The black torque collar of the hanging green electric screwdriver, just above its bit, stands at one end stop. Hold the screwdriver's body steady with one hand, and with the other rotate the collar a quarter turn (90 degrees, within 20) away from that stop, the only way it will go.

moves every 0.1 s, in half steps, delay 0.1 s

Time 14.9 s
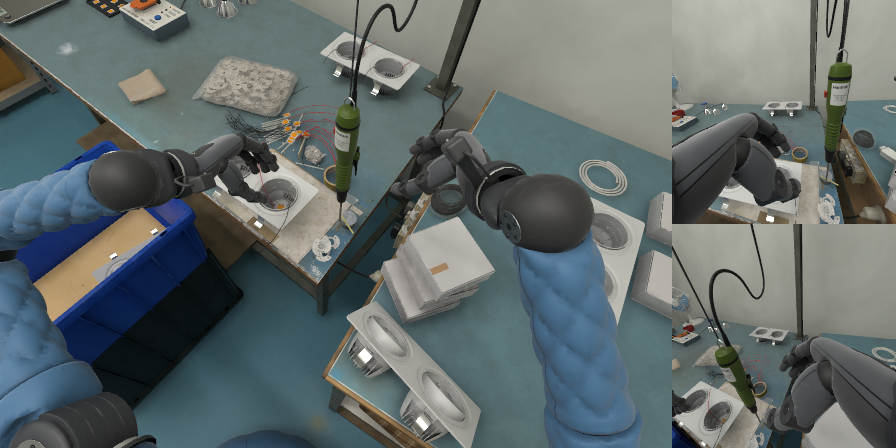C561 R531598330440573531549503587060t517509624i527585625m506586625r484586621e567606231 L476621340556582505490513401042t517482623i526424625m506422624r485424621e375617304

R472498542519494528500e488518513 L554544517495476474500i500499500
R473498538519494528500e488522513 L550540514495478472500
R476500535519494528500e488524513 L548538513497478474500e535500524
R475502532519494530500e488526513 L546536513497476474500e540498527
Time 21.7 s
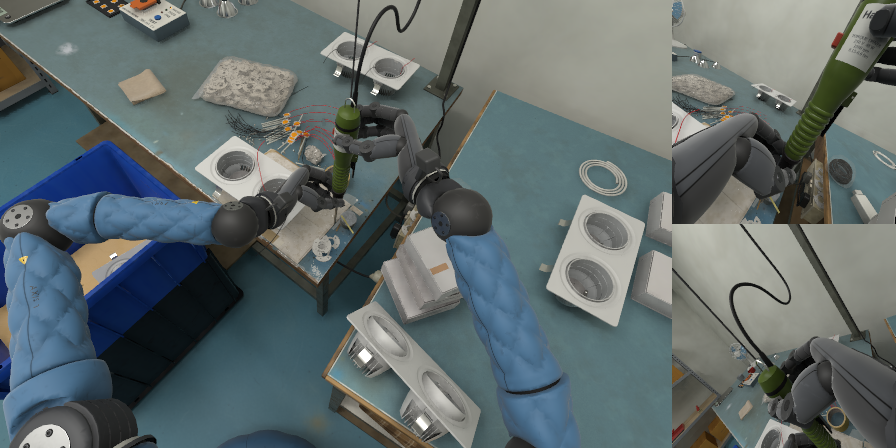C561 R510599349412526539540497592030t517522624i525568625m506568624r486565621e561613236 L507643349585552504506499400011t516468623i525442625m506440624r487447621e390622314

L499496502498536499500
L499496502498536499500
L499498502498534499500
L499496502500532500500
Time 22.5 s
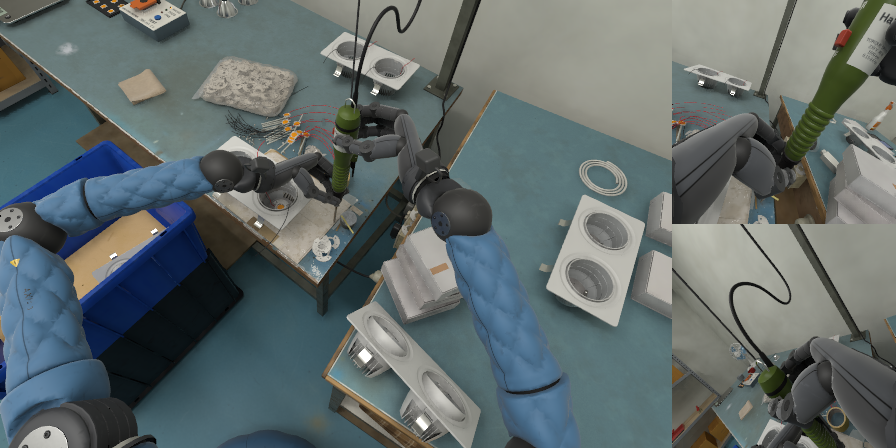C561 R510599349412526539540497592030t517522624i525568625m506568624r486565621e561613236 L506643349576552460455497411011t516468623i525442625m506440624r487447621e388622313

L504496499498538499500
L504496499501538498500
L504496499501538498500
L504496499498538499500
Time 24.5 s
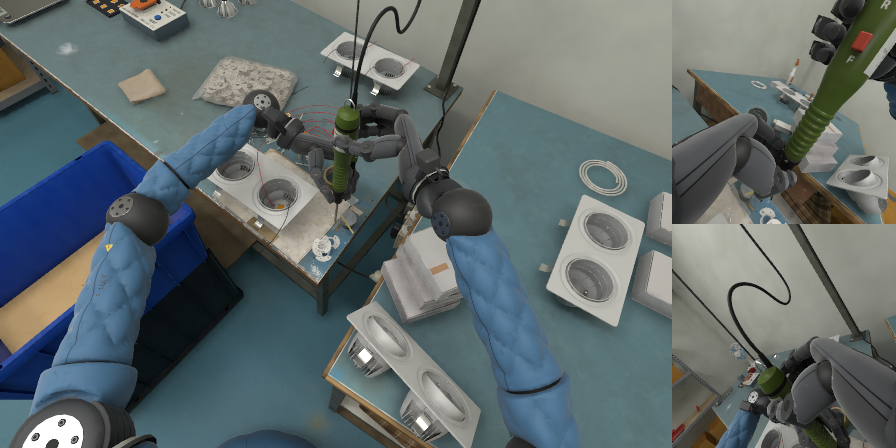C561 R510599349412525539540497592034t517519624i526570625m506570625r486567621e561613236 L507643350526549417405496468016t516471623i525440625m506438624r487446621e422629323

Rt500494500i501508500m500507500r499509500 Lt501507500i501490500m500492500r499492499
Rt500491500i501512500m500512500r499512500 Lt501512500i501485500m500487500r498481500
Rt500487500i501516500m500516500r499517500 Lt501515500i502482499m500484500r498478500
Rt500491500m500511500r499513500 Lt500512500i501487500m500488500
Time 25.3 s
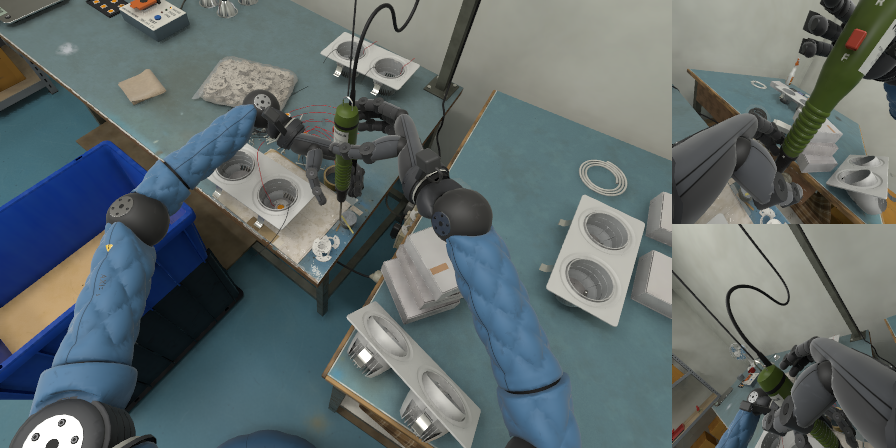C561 R510599349412525539540497592067t517505624i527588625m506588625r484588621e561613236 L507643350526549417405496468054t516488623i527418625m506418624r484419621e422629323

R504494493 L498494499500496500500
R513492489 L494488509500490500500
R525488484e515492492 L485480519500480500500
R537482477e525482484 L474470526500470500500
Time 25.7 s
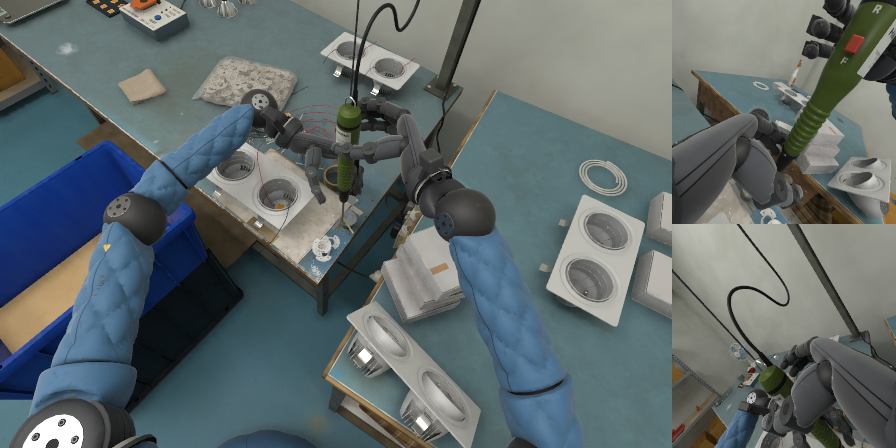C561 R511599349412525539540497592067t517505624i527588625m506588625r484588621e562613235 L507642351529549418407496464054t516489623i527418625m506418624r484418621e421629323

R547470471e530482479 L464460532500464500500
R559466466e531490477 L455450535500462500500
R565464466e530498479 L449446536500462500500
R563464465e528500481 L444444530500464500500
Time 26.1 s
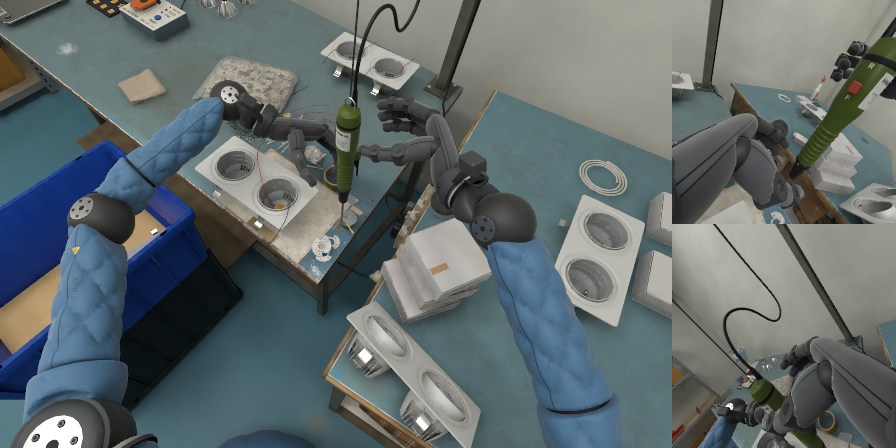C561 R522594344412525540540497592067t517505624i527588625m506588625r484588621e570609230 L500635359549549428419496442054t516489623i527418625m506418624r484418621e407626321

R556470470e521500483 L446454523500468500500
R547472473 L453458514500474500500
R530480479 L464470505500482500500
R515494490
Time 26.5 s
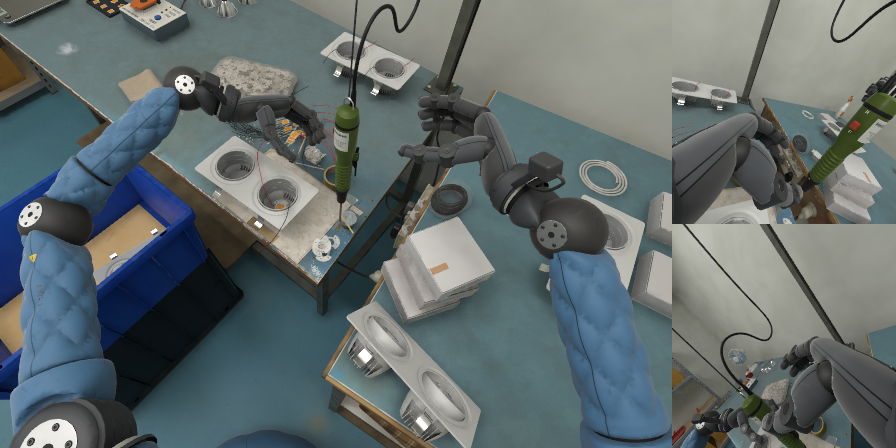C561 R534587338412525539540496592067t517505624i527588625m506588625r484588621e576607225 L489624365565549442435496424054t516489623i527418625m506418624r484418621e394622316

L499498498
hold
hold
hold
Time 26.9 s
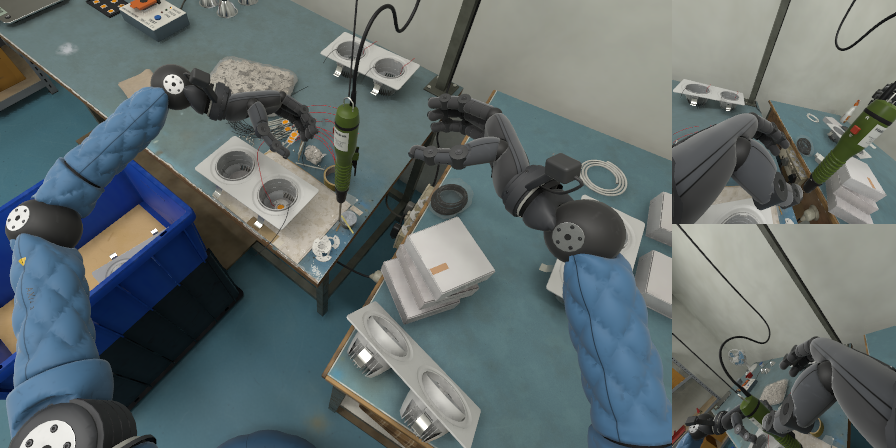C561 R536587337412525539540497592067t517505624i527588625m506588625r484588621e577607224 L487623366567549444438496422054t516489623i527418625m506418624r484418621e392622315

hold
hold
hold
hold
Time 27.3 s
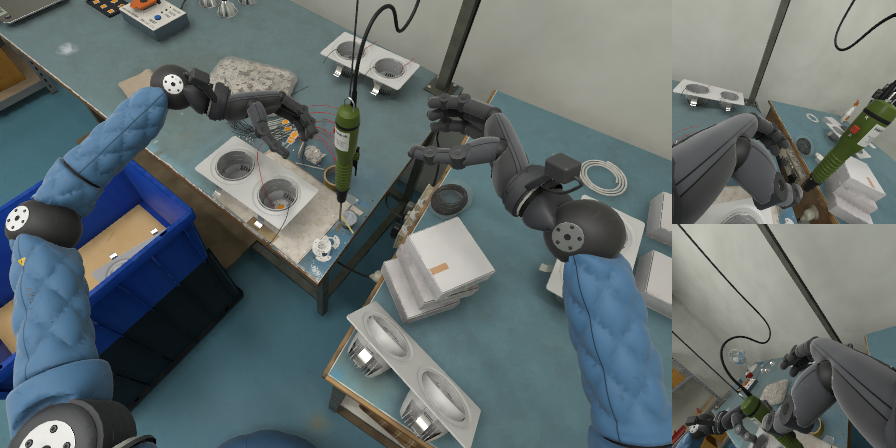C561 R536587337412525539540497592067t517505624i527588625m506588625r484588621e577607224 L487623366567549444438496422054t516489623i527418625m506418624r484418621e392622315

hold
hold
hold
hold
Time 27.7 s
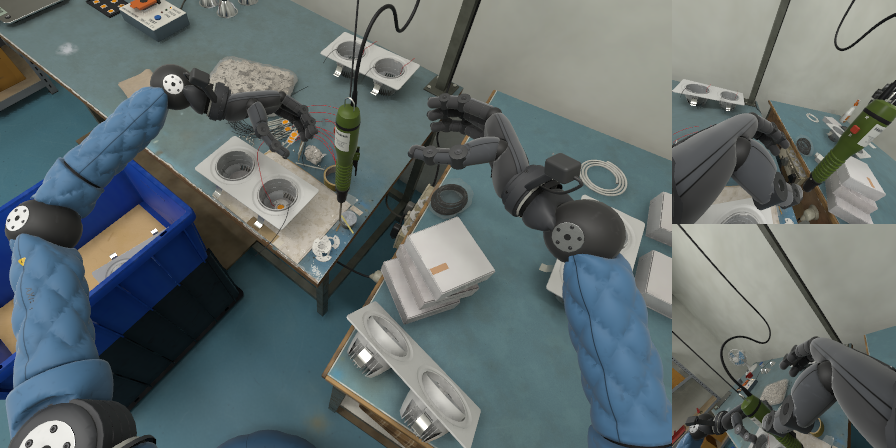C561 R536587337412525539540497592067t517505624i527588625m506588625r484588621e577607224 L487623366567549444438496422054t516489623i527418625m506418624r484418621e392622315

hold
hold
hold
hold
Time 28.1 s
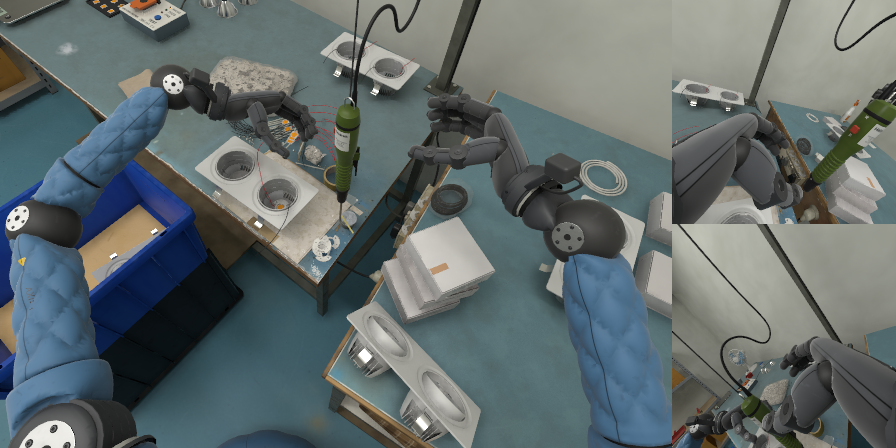C561 R536587337412525539540497592067t517505624i527588625m506588625r484588621e577607224 L487623366567549444438496422054t516489623i527418625m506418624r484418621e392622315

hold
hold
hold
hold
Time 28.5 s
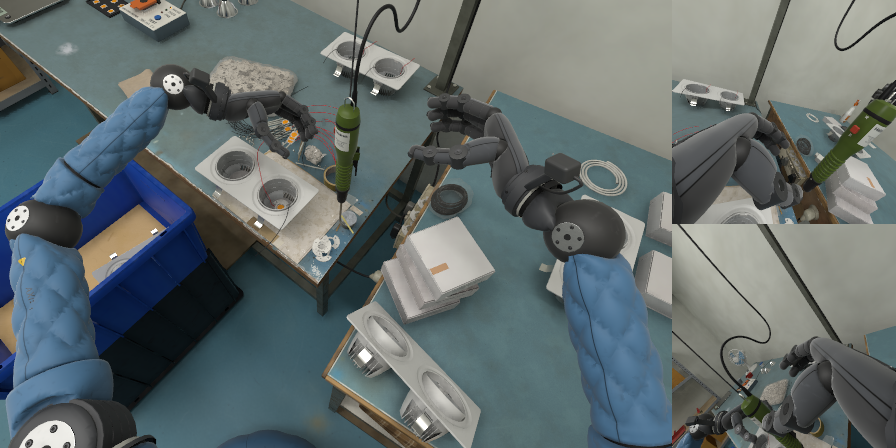C561 R536587337412525539540497592067t517505624i527588625m506588625r484588621e577607224 L487623366567549444438496422054t516489623i527418625m506418624r484418621e392622315

done
